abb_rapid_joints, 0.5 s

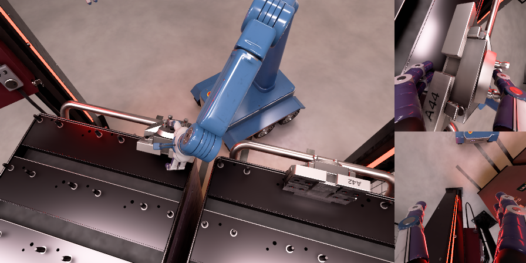R joints 134 0 61 0 -73 -90, 660 -225 189, 0 0 -100, 0 100 0, 126, tips 0 -75 146, 12 74 147, -12 74 147. L joints 113 36 41 20 -75 26, 657 447 66, 20 -51 -84, -45 -81 38, 110, tips 0 69 146, 12 -58 147, -12 -57 147. Torso joints 755. Camera 711 801 815, -17 -42 -89, -87 48 -6
T_ROB_R: MoveAbsJ [134.4,0.0,60.8,0.0,-72.7,-90.0], vmax, fine, tool0;
T_ROB_R: g_MoveTo 126.1;
T_ROB_R: Set_thumb [0.0,-74.9,145.6];
T_ROB_R: Set_index [11.5,73.6,146.7];
T_ROB_R: Set_middle [-11.5,73.6,146.7];
T_ROB_L: MoveAbsJ [112.8,35.9,41.4,20.5,-74.8,26.0], vmax, fine, tool0;
T_ROB_L: g_MoveTo 109.8;
T_ROB_L: Set_thumb [0.0,69.1,145.7];
T_ROB_L: Set_index [11.5,-58.4,147.0];
T_ROB_L: Set_middle [-11.5,-57.3,146.8];
Set_torso [755.0];

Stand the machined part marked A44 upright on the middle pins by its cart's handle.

T_ROB_R: MoveAbsJ [134.4,0.0,60.7,0.0,-72.7,-90.0], vmax, fine, tool0;
T_ROB_L: MoveAbsJ [112.8,35.9,41.4,20.5,-74.8,25.9], vmax, fine, tool0;
T_ROB_L: g_MoveTo 101.6;
T_ROB_L: Set_thumb [0.0,69.3,145.7];
T_ROB_L: Set_index [11.5,-50.4,146.9];
T_ROB_L: Set_middle [-11.5,-47.6,146.7];
